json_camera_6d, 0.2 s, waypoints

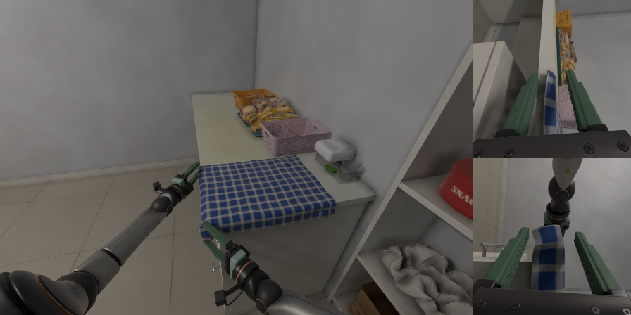R -87 226 579, -71 -40 58, 5 -85 -52, 66. L -165 53 818, 34 -48 81, -1 -86 -51, 40. Head 32 33. Camera 1237, 0 -84 -54
{"right": {"position": [-0.087, 0.226, 0.579], "rotation": [-0.707, 0.341, -0.620, 0.050, -0.850, -0.524], "gripper": 0.066}, "left": {"position": [-0.165, 0.053, 0.818], "rotation": [-0.941, -0.166, 0.296, -0.007, -0.862, -0.507], "gripper": 0.040}, "head": [0.560, 0.575]}

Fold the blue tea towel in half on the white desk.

{"right": {"position": [-0.086, 0.218, 0.577], "rotation": [-0.708, 0.333, -0.622, 0.058, -0.851, -0.522], "gripper": 0.063}, "left": {"position": [-0.165, 0.053, 0.818], "rotation": [-0.942, -0.172, 0.289, 0.003, -0.864, -0.503], "gripper": 0.034}, "head": [0.558, 0.574]}
